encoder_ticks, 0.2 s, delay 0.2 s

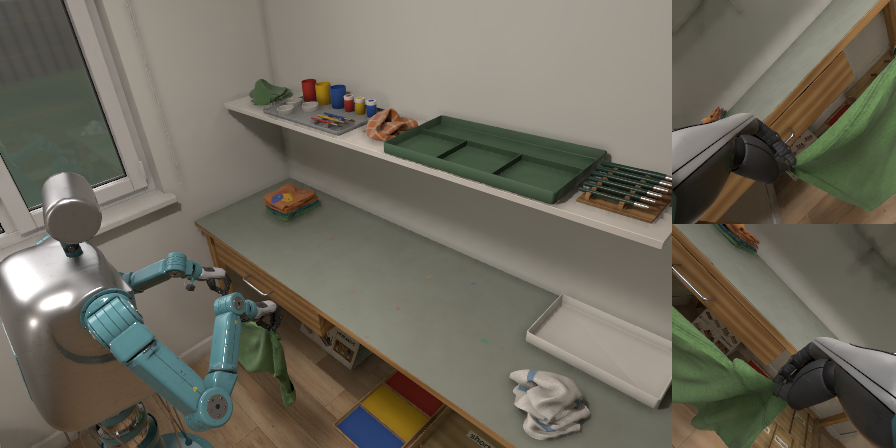R joints 23 36 -29 127 15 -82 38, 472 -203 845, 8 1 -100, 99 7 8, 0, tips 16 45 122, 21 57 125, 3 53 123. L joints 25 21 -41 119 0 -84 41, 471 108 813, 9 -1 -100, -99 8 -9, 0, tips 13 -50 120, 22 -50 123, 5 -56 125. Torso joints 274. Base. Camera -27 -1198 1875, 54 66 -52, 74 -67 -9
2305,2453,1721,3491,2221,1110,2485,0,16,45,122,21,57,125,3,53,123,2334,2286,1583,3405,2048,1089,2519,0,13,-50,120,22,-50,123,5,-56,125,274,0,0,2048

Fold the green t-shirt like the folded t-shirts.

2305,2453,1720,3491,2221,1109,2485,0,21,77,103,19,30,111,5,43,118,2334,2286,1583,3405,2048,1089,2519,0,20,-78,102,19,-31,112,5,-43,118,274,-20,-1,2048
